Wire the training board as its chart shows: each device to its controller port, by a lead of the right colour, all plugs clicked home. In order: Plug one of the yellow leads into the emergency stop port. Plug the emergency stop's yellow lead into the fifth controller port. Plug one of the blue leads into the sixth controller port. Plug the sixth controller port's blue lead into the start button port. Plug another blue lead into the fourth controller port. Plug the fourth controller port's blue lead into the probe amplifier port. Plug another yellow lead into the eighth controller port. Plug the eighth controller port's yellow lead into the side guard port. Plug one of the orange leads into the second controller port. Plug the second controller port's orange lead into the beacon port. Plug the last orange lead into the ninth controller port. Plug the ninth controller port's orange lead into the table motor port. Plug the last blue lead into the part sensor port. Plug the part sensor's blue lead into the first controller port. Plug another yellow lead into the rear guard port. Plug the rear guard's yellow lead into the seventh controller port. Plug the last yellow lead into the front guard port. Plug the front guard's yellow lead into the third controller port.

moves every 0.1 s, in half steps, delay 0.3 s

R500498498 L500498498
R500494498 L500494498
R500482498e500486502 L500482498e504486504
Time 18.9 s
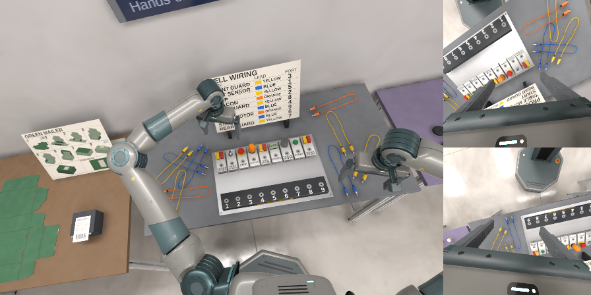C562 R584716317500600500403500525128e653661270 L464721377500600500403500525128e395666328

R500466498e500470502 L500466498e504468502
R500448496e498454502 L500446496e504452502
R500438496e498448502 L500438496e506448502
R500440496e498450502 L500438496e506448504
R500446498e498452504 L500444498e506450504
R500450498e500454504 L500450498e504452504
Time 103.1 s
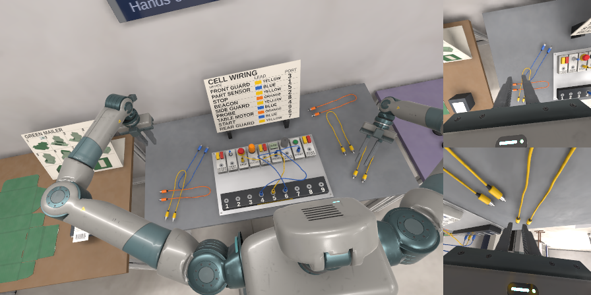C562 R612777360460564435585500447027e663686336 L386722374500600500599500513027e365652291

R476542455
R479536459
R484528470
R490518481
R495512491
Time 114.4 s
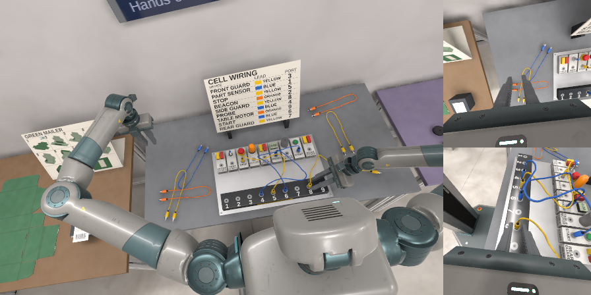C562 R555774337436577492487500599024e673689320 L386722375500600500599500513027e365652291

R555358541491504475500
R556378533485506458500e485442536
R566420519481510443500e474448561
R582458506482512435500e466454564
R595492502484514433500
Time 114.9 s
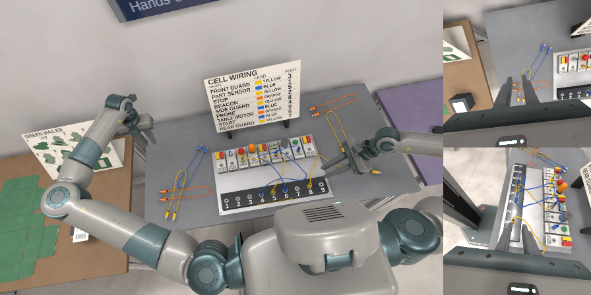C562 R566749343441580491488502599027e680677310 L386722374500600500599500513027e365652291

R602510505487514432500
R607526516489514432500
R606536522491514430500
R603546527495514431500
R597556527497514429500e444502578
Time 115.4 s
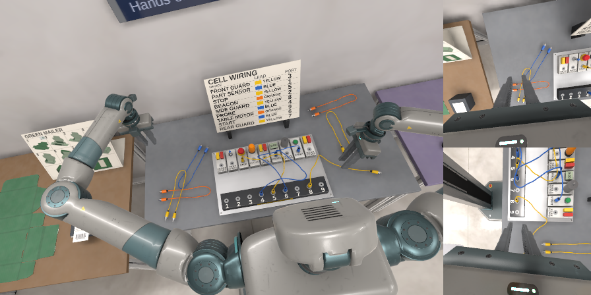C562 R583740345478596484501517599027e675669321 L385722374500600500599500513027e365652291

R591568526501514430500
R584578525503512430500
R576586520505512430500
R569592515506510434500
R564592506507508446500
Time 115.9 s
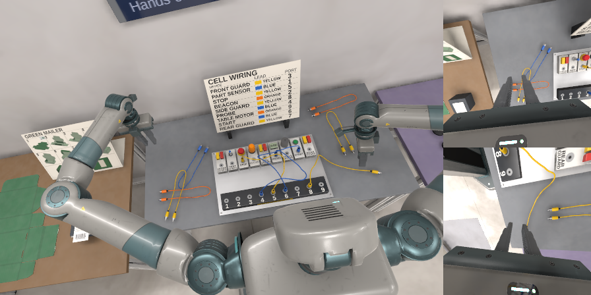C562 R604750351524595479520517597027e665669335 L386722375500600500599500513027e365651291

R557588499507504461500
R545568494
R533548492
R521528495
R513516496
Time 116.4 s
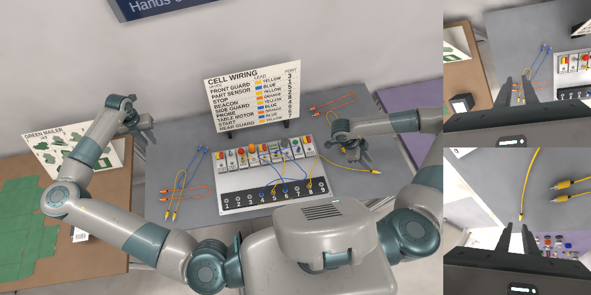C562 R618769354560577477532503595027e652680348 L385722375500600500599500513027e365651291

hold
hold
hold
hold
R502506500500498500500
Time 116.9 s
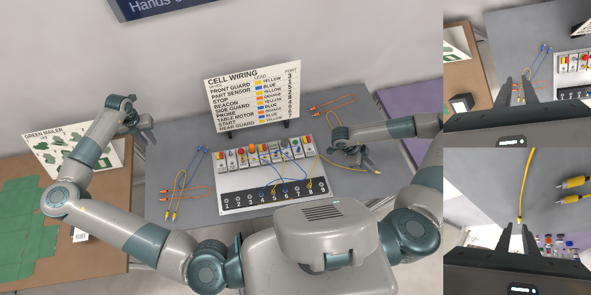C562 R623776353563574479532500595027e652684347 L386722374500600500599500513027e365651291

R504512502500496500500
R508520503500494500500
R510522501500492500500
R516526498e498504502
R519526496500494500500e500504500
R523526495e505508495
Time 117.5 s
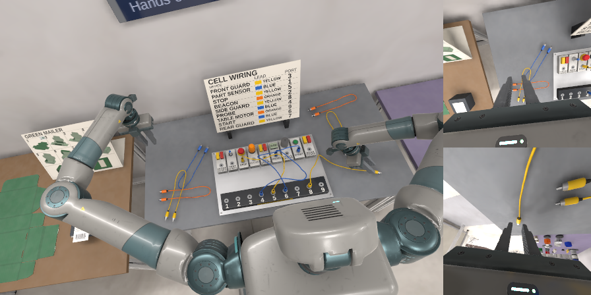C562 R623777353564574480530500595027e651685347 L386722374500600500599500513027e365651291

R525526493
R523524491502500500500
R519522492
R513514496
R506510497
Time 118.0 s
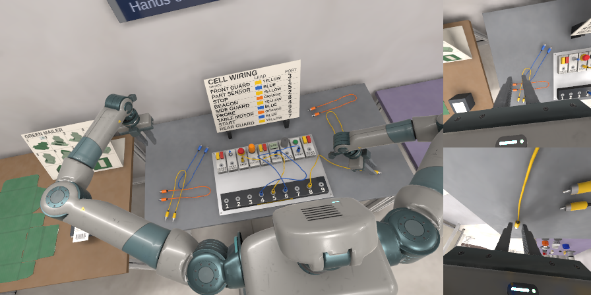C562 R627783353565574482527500596027e652686346 L385722374500600500599500513027e365652291

R502504498
hold
R502504498500500500473
hold
hold
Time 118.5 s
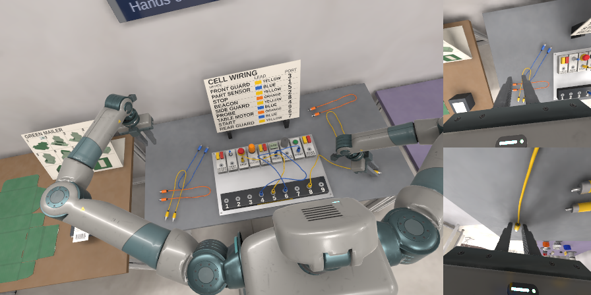C562 R630786352565574482527500596027e653688345 L385722374500600500599500513027e365652291

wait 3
R502488498
R502466500
R494428499499500504500
R482398502499500506500
R457382505498498518500
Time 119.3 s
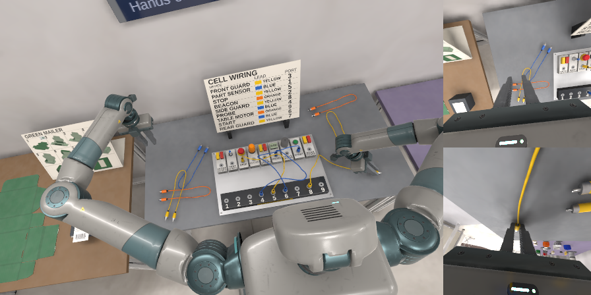C562 R630786352565574482527500596014e653688345 L385722374500600500599500513027e365652291

R432382510494498530500e517430490
R405398514493496541500
R387420518492496549500
R375442518493494554500
R368456519495494554500
